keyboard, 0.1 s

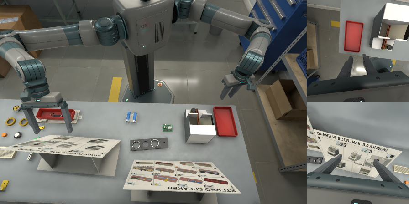R -424 643 245, 1 85 -53, -100 0 -3, 128. L 393 732 473, 0 100 0, -97 0 -24, 40. Base. Camera 919, 0 86 51, 100 0 0

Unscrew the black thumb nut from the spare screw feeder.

L> a18 f3 s5 e2
